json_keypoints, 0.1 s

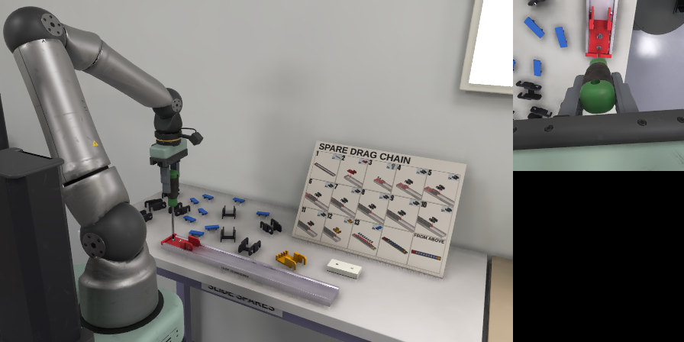R 380 147 182, 1 0 -100, -99 -13 -1, 32. Base. Camera -469 -567 603, 83 45 -32, 48 -88 2
{"arm": {"points": [379.1, 146.2, 301.9, 405.7, 150.1, 182.1, 354.3, 143.5, 181.7]}, "base": [0.0, 0.0, 0.000]}

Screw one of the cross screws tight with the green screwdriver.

{"arm": {"points": [379.4, 145.9, 300.7, 401.3, 149.2, 180.9, 359.3, 143.8, 180.6]}, "base": [0.0, 0.2, 0.000]}
